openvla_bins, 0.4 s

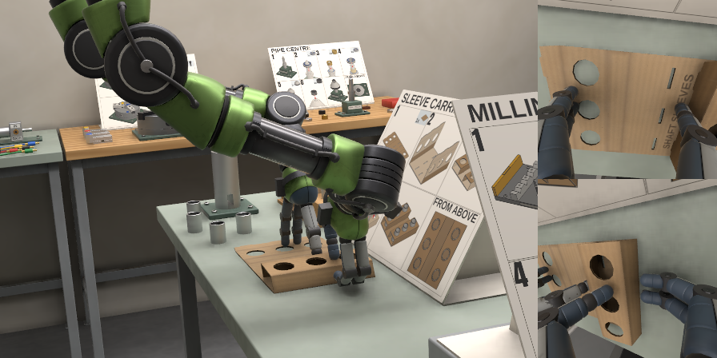R 112 144 1278, -6 82 56, 29 55 -78, 32, tips 0 -26 129, 12 24 131, -12 23 130. L 62 123 1412, 8 97 22, 28 19 -94, 126, tips 0 76 145, 12 -74 147, -12 -74 146. Base. Camera 1284, -6 -98 -21

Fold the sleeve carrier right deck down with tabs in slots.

130 129 122 128 128 128 56 128 129 128 128 128 128 128 128 128 128 128 128 128 128 128 239 128 128 128 128 128 128 128 128 128 128 128 128
